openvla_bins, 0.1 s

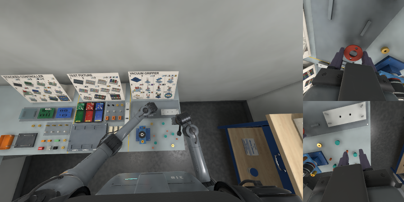R 195 172 811, 0 31 95, 100 -3 1, 35. L -41 116 947, -22 31 93, 27 93 -25, 57. Base. Camera 981, 0 -31 -95

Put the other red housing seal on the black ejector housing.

128 128 128 128 128 128 94 128 131 118 128 131 127 125 128 128 128
